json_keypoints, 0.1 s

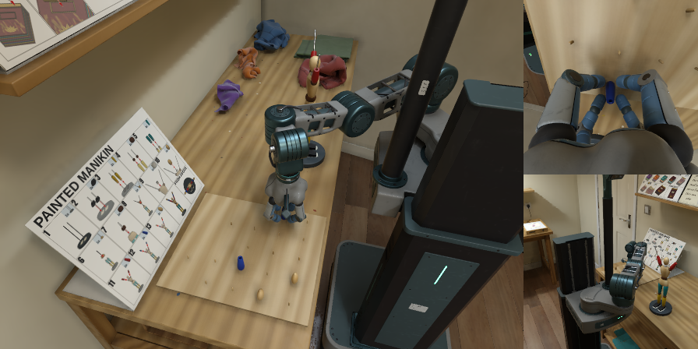R -164 420 36, 11 3 -99, 54 84 9, 33, tips 0 -26 157, 26 0 157, 0 26 158, -26 0 158. Base. Camera -779 314 758, 70 20 -68, 27 -96 0
{"arm": {"points": [-177.4, 417.0, 154.7, -178.3, 398.3, 33.2, -149.5, 442.5, 37.8], "thumb": [0.0, -26.0, 157.3], "index": [25.8, 0.0, 157.1], "middle": [0.0, 25.8, 157.8], "ring": [-25.6, 0.0, 157.6]}, "base": [0.0, 0.0, 0.000]}

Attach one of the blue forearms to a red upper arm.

{"arm": {"points": [-177.6, 417.1, 154.7, -178.0, 398.9, 33.3, -150.1, 441.9, 37.7], "thumb": [0.0, -23.5, 157.3], "index": [23.8, 0.0, 157.2], "middle": [0.0, 22.8, 157.8], "ring": [-23.1, 0.0, 157.6]}, "base": [-0.1, 0.0, 0.000]}
